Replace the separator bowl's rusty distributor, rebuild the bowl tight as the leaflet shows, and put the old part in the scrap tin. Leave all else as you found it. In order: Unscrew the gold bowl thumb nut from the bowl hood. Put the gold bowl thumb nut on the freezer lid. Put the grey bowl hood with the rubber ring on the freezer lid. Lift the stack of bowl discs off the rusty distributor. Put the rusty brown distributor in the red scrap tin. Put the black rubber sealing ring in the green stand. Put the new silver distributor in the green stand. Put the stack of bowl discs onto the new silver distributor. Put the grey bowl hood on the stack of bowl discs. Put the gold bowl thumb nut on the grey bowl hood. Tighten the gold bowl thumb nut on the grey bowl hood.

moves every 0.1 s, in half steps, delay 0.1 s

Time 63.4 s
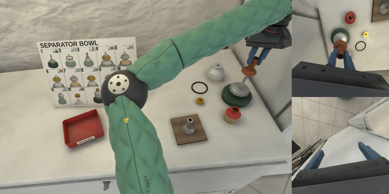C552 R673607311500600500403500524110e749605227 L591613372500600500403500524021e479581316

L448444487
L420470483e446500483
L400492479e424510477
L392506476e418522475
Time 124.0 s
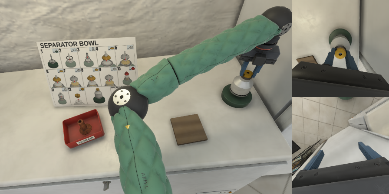C552 R673607311500600500403500524110e749605227 L591628373500600500591500458032e479599320

hold
hold
hold
L498498496500500500514
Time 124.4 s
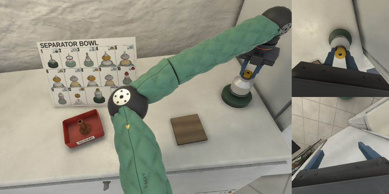C552 R673607311500600500403500524110e749605227 L591628373500600500586500449032e479599320

L498498496500500500511
hold
hold
L496498498500484500500
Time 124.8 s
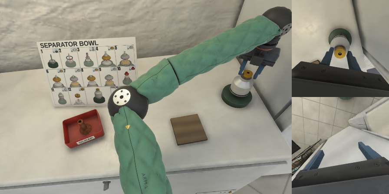C552 R673607311500600500403500524110e749605227 L591628372500600500586500449043e479599320

L496498498500456500500
L498496498500428500500
L498496498500408500500e510498502
L498496498500400500500
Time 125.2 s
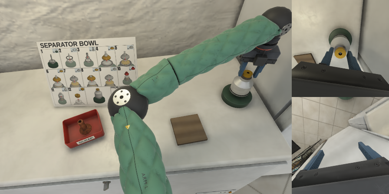C552 R673607311500600500403500524110e749605227 L591628372500600500599500485043e479599320

L498496500500392500500e512494502
L498498498500390500500
L496498498500392500500e510496502
L496498498500394500500
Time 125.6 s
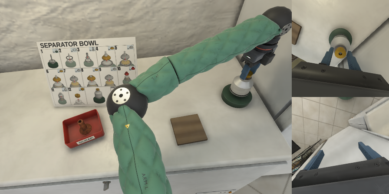C552 R673607311500600500403500524110e749605227 L591628372500600500575500567043e478596319

L498496498500394500500
L498496498500396500500e510498502
L498496498500394500500
L498496498500394500500e512492502
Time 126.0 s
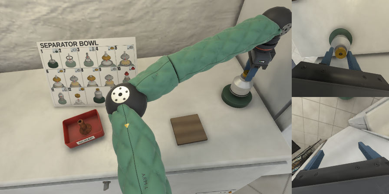C552 R673607311500600500403500524110e749605227 L591628372500600500505500600043e478595319

L498498498500392500500
L498496498500390500500e512492502
L498498498500390500500
L498496498500394500500
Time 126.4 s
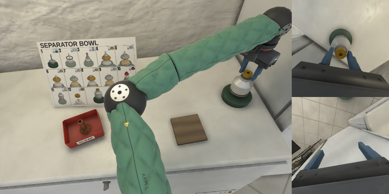C552 R673607311500600500403500524110e749605227 L591628372500600500433500574043e478592318

L496498498500392500500e508494500
L496496500500392500500
L496496498500392500500
L498498498500394500500e512494502
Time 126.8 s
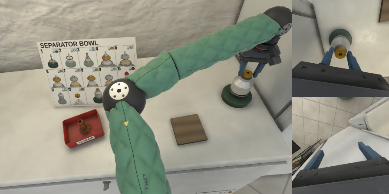C552 R673607311500600500403500524110e749605227 L591628372500600499401500513043e477590318

L498498498502394500500
L498496498502394500500e510490500
L498498498500392500500
L498496498500394500500e514494502
